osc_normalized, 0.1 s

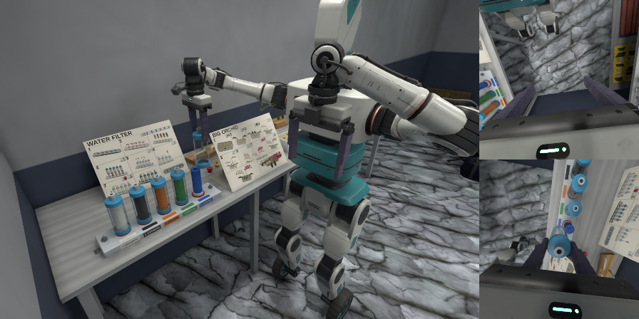R 444 -317 1126, 0 0 -100, 2 -100 0, 56. L 406 170 1186, 0 0 -100, 0 100 0, 128. Base. Camera 927 476 1516, -57 -66 -48, -75 66 -2

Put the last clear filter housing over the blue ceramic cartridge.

[0.021, -0.052, -0.003, -0.001, -0.001, -0.006, 0.28, 0.000, 0.000, 0.000, 0.000, 0.000, 0.000, -1.00, 0.000, 0.000, 0.000]
